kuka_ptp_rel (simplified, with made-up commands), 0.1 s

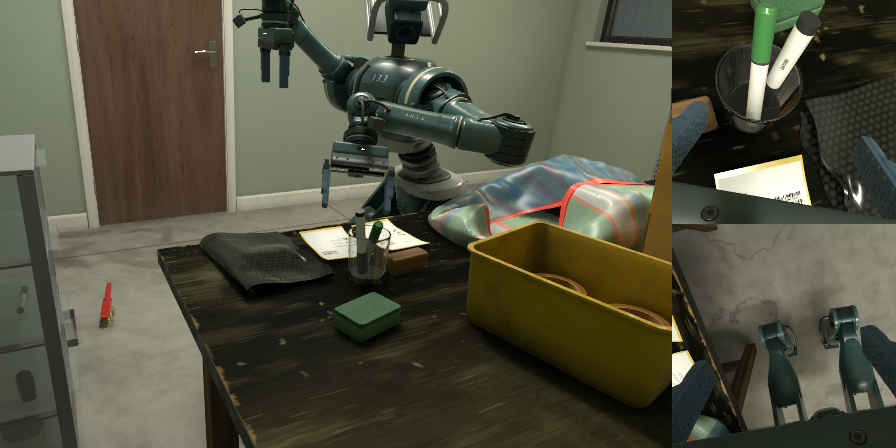R joints 130 3 -98 72 -51 98 -112, 414 41 314, 0 0 -100, 0 -100 0, 110. L joints 56 81 -52 126 48 -103 101, 409 462 128, 34 57 -75, 90 -44 7, 110. Torso joints 257. Camera 904 1284 450, -45 -82 -36, -88 46 5

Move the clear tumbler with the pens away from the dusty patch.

L: PTP_REL {A1 -0.46, A2 1.39, A3 -0.16, A4 -0.33, A5 0.21, A6 1.21, A7 -1.49}
